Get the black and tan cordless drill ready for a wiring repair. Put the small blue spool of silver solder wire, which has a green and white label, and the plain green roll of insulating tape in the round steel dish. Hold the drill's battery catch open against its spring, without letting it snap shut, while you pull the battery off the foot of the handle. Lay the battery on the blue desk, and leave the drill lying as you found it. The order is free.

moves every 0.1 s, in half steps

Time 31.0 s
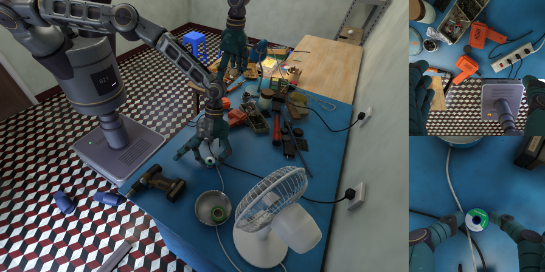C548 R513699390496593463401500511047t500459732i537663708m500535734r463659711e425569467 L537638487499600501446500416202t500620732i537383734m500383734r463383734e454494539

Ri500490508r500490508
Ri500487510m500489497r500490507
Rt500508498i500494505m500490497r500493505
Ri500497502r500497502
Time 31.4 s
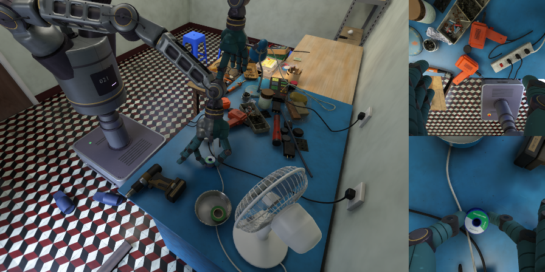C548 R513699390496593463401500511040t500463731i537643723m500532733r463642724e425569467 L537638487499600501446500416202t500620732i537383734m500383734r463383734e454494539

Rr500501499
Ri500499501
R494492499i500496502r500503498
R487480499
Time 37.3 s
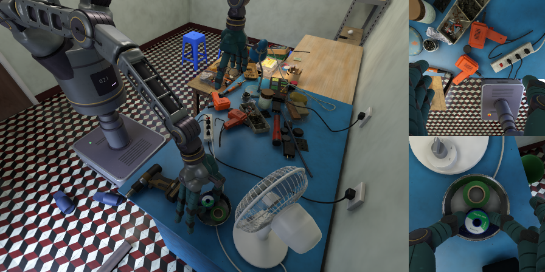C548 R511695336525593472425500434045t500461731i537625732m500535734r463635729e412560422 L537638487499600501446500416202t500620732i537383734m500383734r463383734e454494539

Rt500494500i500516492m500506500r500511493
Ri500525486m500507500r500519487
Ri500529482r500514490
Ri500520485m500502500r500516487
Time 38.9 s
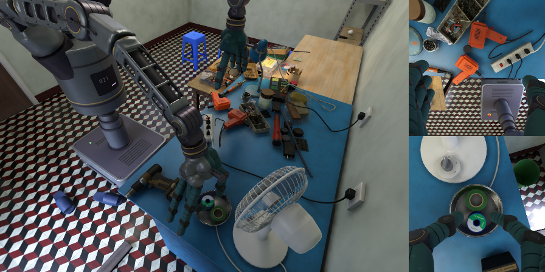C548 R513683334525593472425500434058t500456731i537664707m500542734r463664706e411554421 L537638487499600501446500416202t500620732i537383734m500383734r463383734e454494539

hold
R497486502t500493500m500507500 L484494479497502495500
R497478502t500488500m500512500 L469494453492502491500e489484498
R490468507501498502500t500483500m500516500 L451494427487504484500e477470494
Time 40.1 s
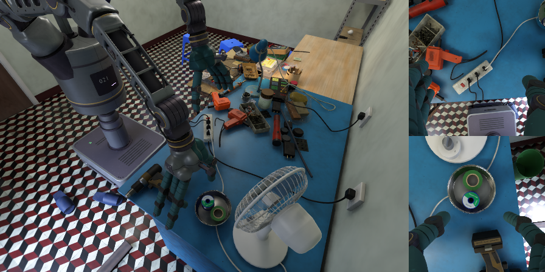C548 R500674340521596483432502427121t500424732i537664707m500574734r463664706e406535417 L513643448525594477440496420202t500619732i537383734m500383734r463383734e437480523

R452500518513490508500 L440540410487506480500
R451506516513490508500 L441546415487504480500
R453508517513490508500e487512477 L442548413487504480500
R452510515512490507500e493516478 L447552417487504480500
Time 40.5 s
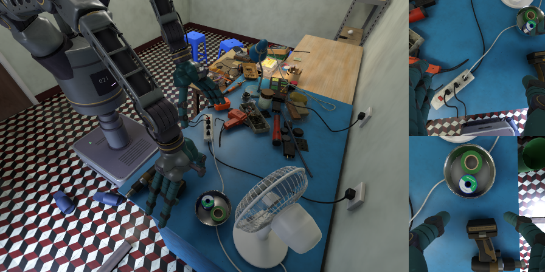C548 R489676344517598493439505421121t500424732i537664707m500574734r463664706e402531413 L500653427536587465436496424202t500619732i537383734m500383734r463383734e423483498

R456512517512490507500 L449556419488504479500
R458514516512492507500 L449560423488502479500e395588346
R462512515511492505500 L449560423488502479500e389600355
R467510515509494503500 L452562428489502481500e393608372
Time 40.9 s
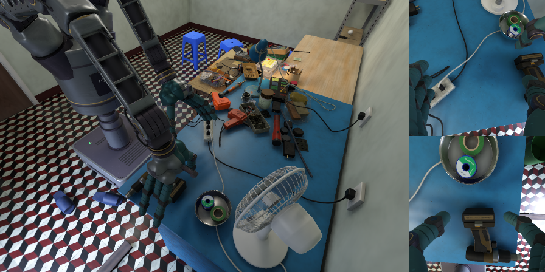C548 R481679347514599502444510418121t500424732i537664707m500574734r463664706e399530410 L490665411545578457433497426202t500619732i537383734m500383734r463383734e404498471

R472508512508494504500 L456560433491502482500
R479504509505496504500 L466548448492502484500
R487502509504496502500 L476534463494500487500
R491500508 L486516483
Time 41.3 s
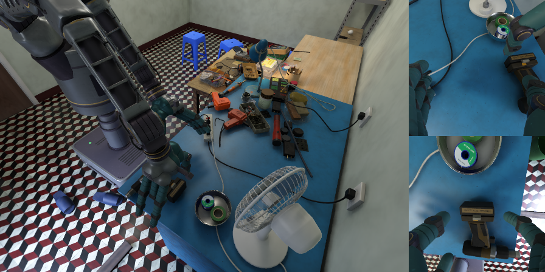C548 R476681349513599506446512416121t500424732i537664707m500574734r463664706e397531407 L483675399551571452432499427202t500620732i537383735m500383735r463383735e388514455

R496498505501500502500 L495504496498500497500
hold
hold
hold
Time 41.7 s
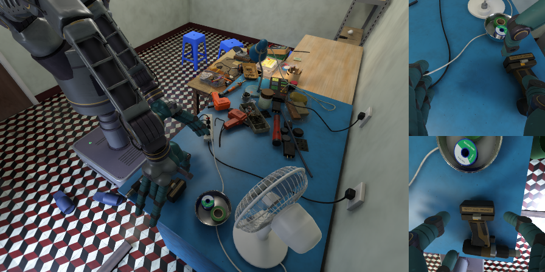C548 R476681349512599507446512417121t500424732i537664707m500574734r463664706e397531407 L482676398552570451432500427202t500620732i537383735m500383735r463383735e386516454

R497496502
L501496504
L502496506
hold
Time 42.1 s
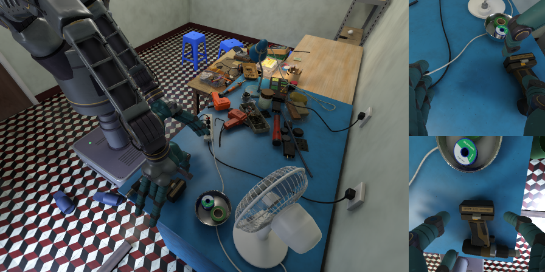C548 R476681349512599507446512416121t500424732i537664707m500574734r463664706e397531407 L483676399552570451432500427202t500620732i537383735m500383735r463383735e386516454

hold
hold
R502516503 L508500483
R505538504500498500500 L517504460e508528490
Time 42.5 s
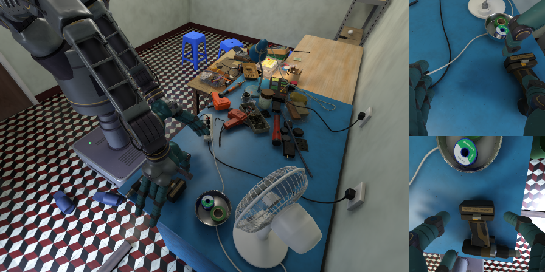C548 R476682349512599507446512416121t500424732i537664707m500574734r463664706e398532407 L483676398552570451432500427202t500620732i537383735m500383735r463383735e387517454

R503554505 L523508444e509534489
R501550502 L523508441e512536489
R499540503 L523506444e516536492
R499532503 L523506444499502498500e518540491
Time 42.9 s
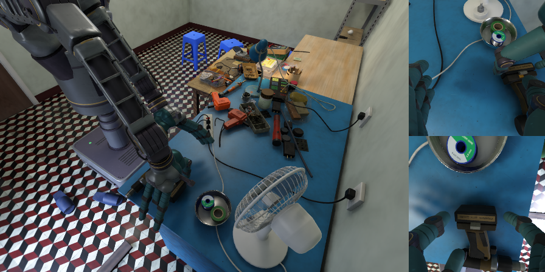C548 R477693349511599508447513416121t500424732i537664707m500574734r463664706e399542406 L488679385552570451432500427202t500620732i537383735m500383735r463383735e388523452

R498518501 L519512453e518542491
L516518463e519542492
R499496503 L512522478e519544492
L508520490e513536494
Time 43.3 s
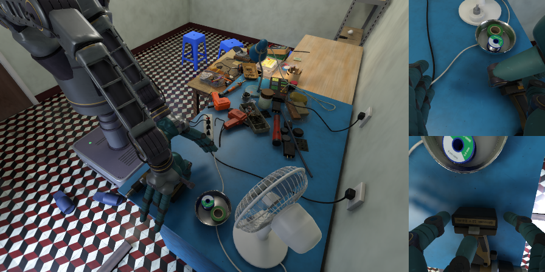C548 R477696349512599507447512416121t500424732i537664707m500574734r463664706e399544405 L491683377552570451432500427202t500620732i537383735m500383735r463383735e391530450

L503512501e511528495
Le509514499
hold
hold
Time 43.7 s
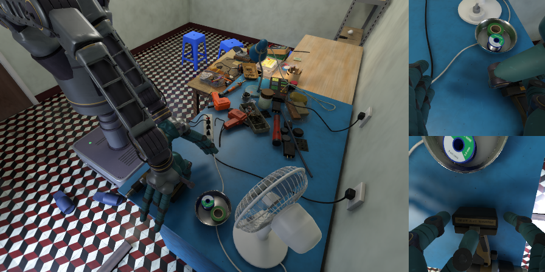C548 R477696349512599507447512416121t500424732i537664707m500574734r463664706e399543405 L492685376552570451431500427202t500620732i537383735m500383735r463383735e391532450

L498496501
hold
R499494503
R501494504 L498496501
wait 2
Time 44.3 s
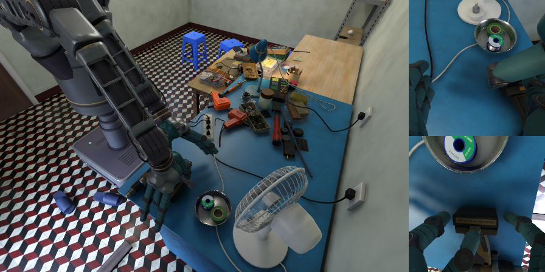C548 R477696350512599507447512416121t500424732i537664707m500574734r463664706e400543406 L492685376552570451431500427202t500620732i537383735m500383735r463383735e391532450

R499496503
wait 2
Le526498509
L501494502e543492517
Le547492519
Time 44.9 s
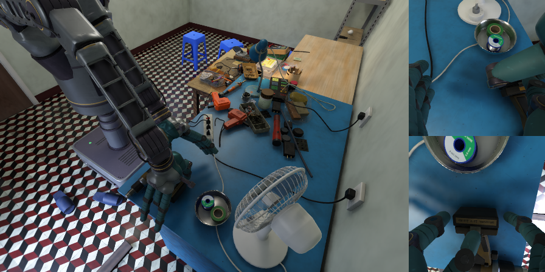C548 R477696350512599507447512416121t500424732i537664707m500574734r463664706e400543406 L492685376553569451431500427202t500620732i537383735m500383735r463383735e394530451

Le548492521
Le548494521
Rt500502500m500498500 Le548496521
Rt500508500m500492500 L498502501
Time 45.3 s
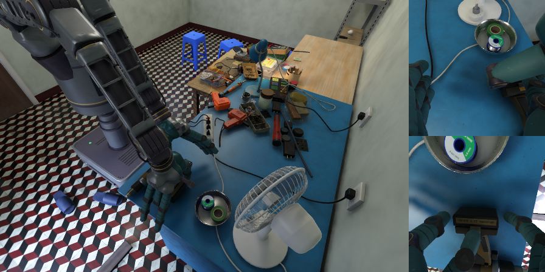C548 R477696350512599507447512416121t500425732i537664707m500574734r463664706e400543406 L492685376553569451432501427202t500620732i537383735m500383735r463383735e401528455

Rt500513500m500487500 L497508499500498500500
Rt500512500m500488500 L496512498502498499500
Rt500511500m500489500 L497508499505500497500
Rt500503500i500499501m500494500r500498502 L498506504505500497500e489524488
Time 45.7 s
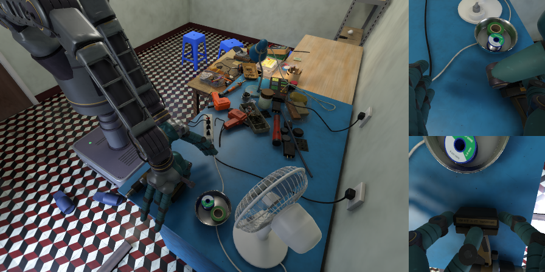C548 R477696350512599507447512416098t500435732i537664707m500561734r463664706e400543406 L492687375553569452432501427202t500620732i537383735m500383735r463383735e401530454

Rt500511499i500495505m500483498r500492507 L494510506507500496500e487524487
Rt500520497i500490508m500470494r500490508 L491514508
Rt500523496i500489509m500465492r500490508 L489516509508500494500
Rt500527495i500490508m500463491r500490508 L488516511510500493500
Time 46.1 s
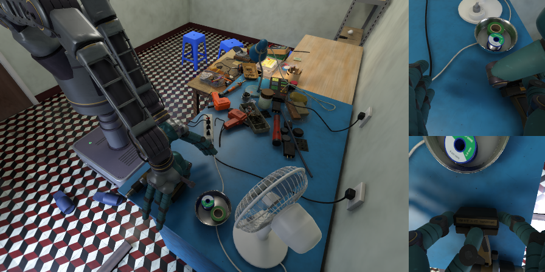C548 R477696350512599507447512416093t500437732i537656713m500558734r463656713e400544406 L491687375554569452432501426202t500620732i537383735m500383735r463383735e402530454

Rt500526496i500490507m500464492r500490507 L486518512513500494500
Rt500525496i500489507m500465493r500489507 L487520513514500493500
Rt500524496i500489507m500466493r500489507 L489522512e445540467
Ri500489507r500489506 L492522510513500491500e445542467
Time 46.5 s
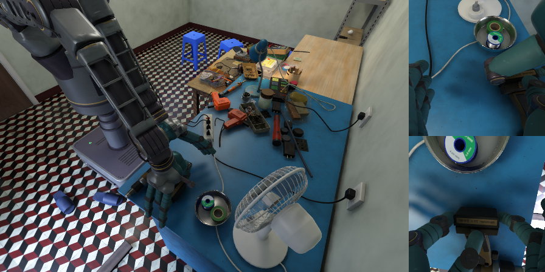C548 R477696350512599507447512416093t500438732i537643722m500558734r463643722e400544406 L489687376554569452432502426202t500619732i537383735m500383735r463383735e400529454

Ri500489506m500467493r500489506 Le446540469
Rt500523497i500492504r500489506
Ri500495503r500490505
Ri500494502 Lt500501500
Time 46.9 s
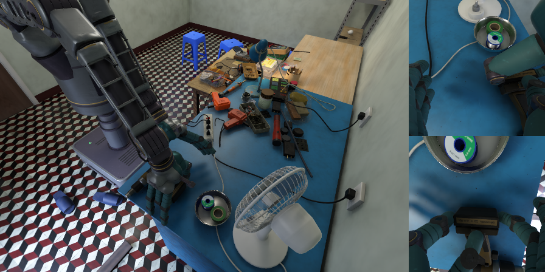C548 R477696350512599507447512416093t500437732i537631730m500558734r463628731e400544406 L489687376554569452432502426202t500619732i537383735m500383735r463383735e401529454

L492522510516500492500e442540467
L491524511518500491500t500502500e441542465
Ri500498501m500468494 L492526513
R498494501 L492528513
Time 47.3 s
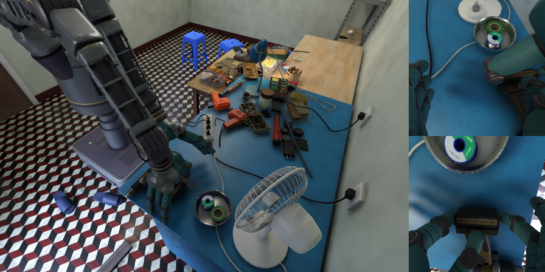C548 R477696350512599507447512416093t500438732i537625731m500558734r463625732e400544406 L489687376555569452433502426202t500618733i537383735m500383735r463383735e402529454

R499492503 Lt500503499
R499488503 L492528513518502491500
R499486503
R499484503 Lt500503498
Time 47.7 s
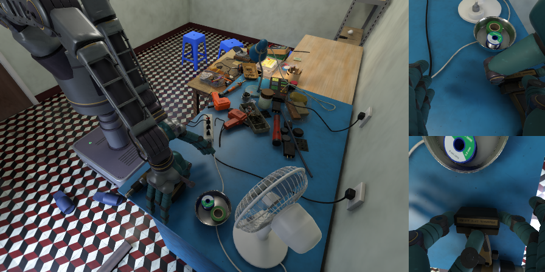C548 R477696350511599507447512416093t500439732i537624732m500559735r463625732e400543406 L489687376555568452433502426202t500619733i537383735m500383735r463383735e402529455

R501480502t500524495m500462491
R501478502t500525495m500460491
R503476501m500460491
R506474501
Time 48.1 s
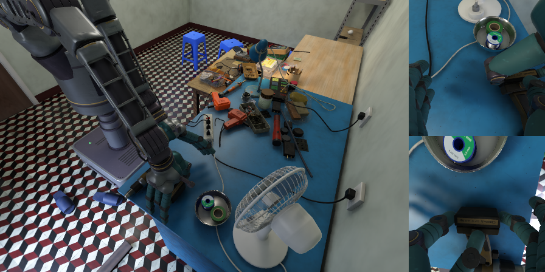C548 R477695350511599507447512416092t500440732i537624732m500560735r463625732e400543406 L489687376555569452433502426202t500621731i537383735m500383735r463383735e402529455

R509474499
R503490498 L493526512t500499501
R508494494
R512492492
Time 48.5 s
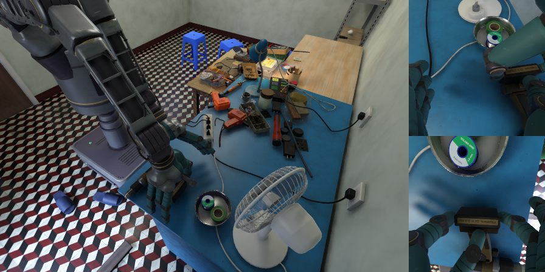C548 R479692349512599507447512416092t500440732i537624732m500560735r463625732e400543406 L489687376555569452433502426202t500621731i537383735m500383735r463383735e401529454

R509492496 Lt500499501
hold
Lt500498501
hold
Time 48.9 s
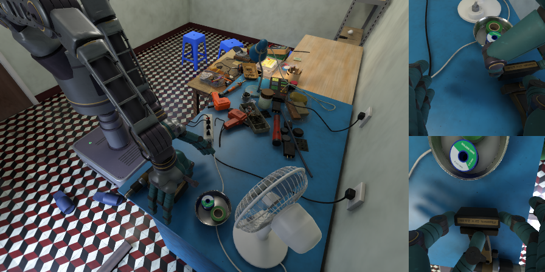C548 R480691348512599507447512416092t500440732i537624732m500560735r463625732e400544406 L489687376555569452432502426202t500620732i537383735m500383735r463383735e402529454

hold
R513494494
R528494484
R534502480
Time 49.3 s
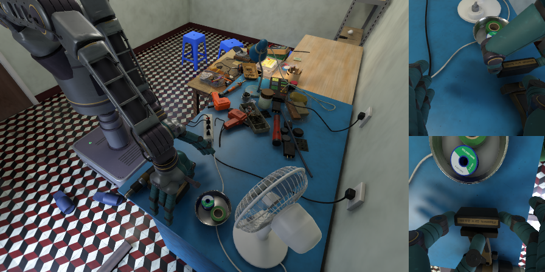C548 R483691346512599507447512416092t500440732i537624732m500560735r463625732e400548405 L489687376555569452432502426202t500620732i537383735m500383735r463383735e402529454

R529516486 Lt500498501
R517522493
R506520498
R501510502
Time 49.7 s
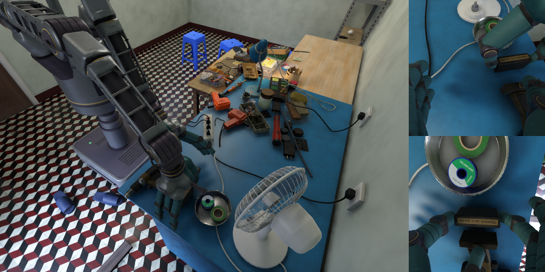C548 R487695344511599508447512416092t500440732i537624732m500560735r463625732e401561404 L489687376554569452432502426202t500620732i537383735m500383735r463383735e402529455

hold
hold
hold
Rt500520497m500466493 L497526514516500492500
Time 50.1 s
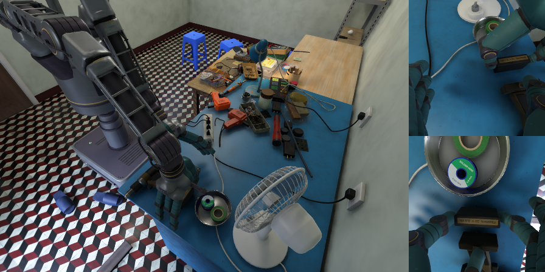C548 R487696344512599507447512416092t500440732i537624732m500560735r463625732e401560404 L489687376555569452432502426202t500620732i537383735m500383735r463383735e402529454

R499496503t500509499m500485498 L501524512
Rt500499500m500500501 L502522511514500493500
Rt500499500m500501500 L504520509t500497501
Rt500499500m500501500 L506518508513500494500
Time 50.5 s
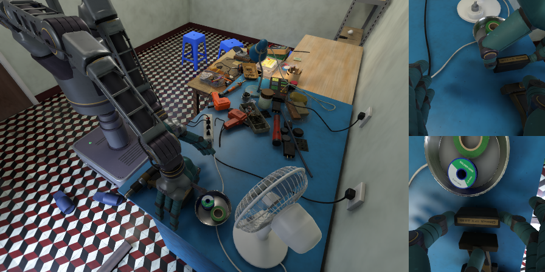C548 R487696344512599507447512416096t500438732i537624732m500562735r463625732e401560404 L489687376554569451432501427202t500620732i537383735m500383735r463383735e404529455

R498498501t500499500m500501499 L506516508
L508516509
L506514508510498493500
Rt500475500i500539475m500496500r500538475 L506512508508498494500
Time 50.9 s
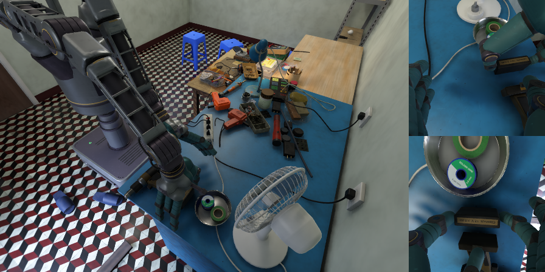C548 R487696343512599507447512416098t500437733i537624732m500563735r463625732e401561404 L490687375553569452432501427202t500621731i537383735m500383735r463383735e405529456

Rt500479500i500533480m500492499r500533480 L506510508t500496502
Rt500487500i500514491m500490499r500515491 L504508507508500494500
Rt500500499i500489507m500487498r500489507 L506506506507500496500t500495502
Rt500507499i500510492m500519501r500509492 L506502506505500497500
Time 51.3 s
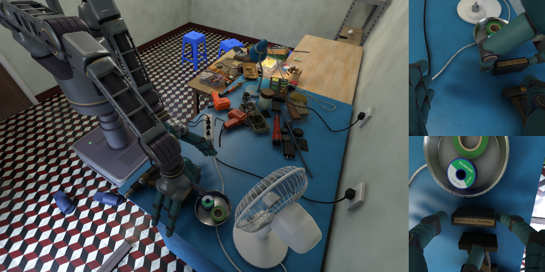C548 R487696343512599507447512416110t500417733i537652716m500555734r463652716e401560404 L491688375553569451432501427202t500621731i537383735m500383735r463383735e406529456

Rt500506499i500514490m500526501r500514489 L507498507503500498500t500494502
Ri500514489m500521500r500515488 L503492508502500499500t500495502
Ri500505496m500505500 L498486508500500500500t500496502
Rm500498500 L496478505t500498501
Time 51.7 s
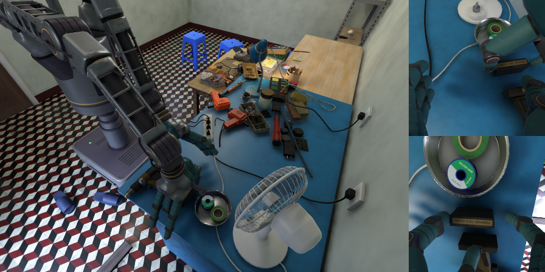C548 R487696343512599507447512416125t500423732i537662708m500576734r463663707e401560404 L492687375552570451432500427202t500617733i537383735m500383735r463383735e408528458

Rr500501500 L498474501t500502499
Lt500504499
L499492503
L501498504t500502499
